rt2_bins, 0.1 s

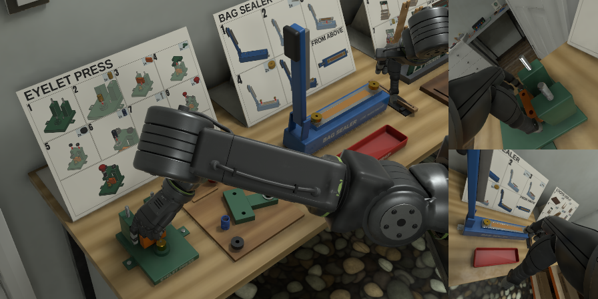R 466 89 279, 0 0 -100, 100 0 0, 81, tips 13 -10 103, 18 89 104, 3 89 105, -11 90 102, -24 88 86. L 292 575 48, 11 8 -99, 58 -82 0, 46, tips 13 2 105, 12 -78 105, 5 -36 59, -8 -34 51, -18 -33 46. Base. Camera -425 475 939, 73 -5 -68, -5 -100 1

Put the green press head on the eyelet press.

0 128 128 128 128 128 128 0 128 128 128 128 128 128 128 128 128 128 128 128 128 128 128 128 128 133 128 128 128 112 128 128 128 128 128 128 128 128 128 128 128 129 128 128 128 128 128 128
